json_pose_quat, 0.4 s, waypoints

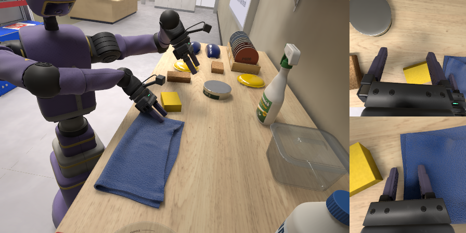R 353 231 17, 60 48 -64, 67 -74 7, 34. L 304 398 148, 46 40 -79, 66 -75 0, 68. Camera 808 -100 423, -62 53 -58, 59 80 10
{"right": {"position": [0.353, 0.231, 0.017], "rotation": [0.123, -0.840, -0.337, -0.406], "gripper": 0.034}, "left": {"position": [0.304, 0.398, 0.148], "rotation": [0.113, -0.886, -0.335, -0.300], "gripper": 0.068}}

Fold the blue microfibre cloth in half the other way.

{"right": {"position": [0.356, 0.227, 0.014], "rotation": [0.123, -0.842, -0.337, -0.404], "gripper": 0.012}, "left": {"position": [0.304, 0.399, 0.147], "rotation": [0.111, -0.888, -0.334, -0.296]}}
